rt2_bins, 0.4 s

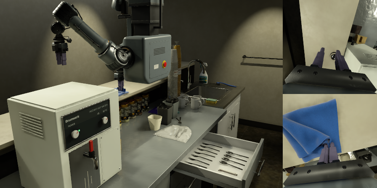R 342 -163 1179, 0 0 -100, -13 -99 0, 6. L 443 289 1432, 0 0 -100, -100 6 0, 36. Base. Camera -846 1318 1667, 54 -80 -27, -83 -56 -2

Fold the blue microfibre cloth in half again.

0 128 129 133 128 128 128 245 128 128 128 128 128 128 157 128 128 128
